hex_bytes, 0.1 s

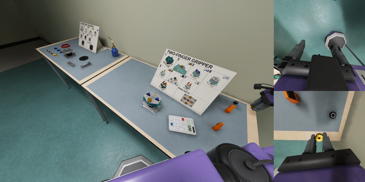R 736 489 303, 0 100 0, 44 0 90, 25. L -555 280 133, 0 100 0, 97 0 26, 94. Base. Head -15 48. Camera 1354, 0 74 67, 100 0 0

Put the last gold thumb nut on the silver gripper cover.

85D72C7848037FC736FFF800800800800800800000800800800800800
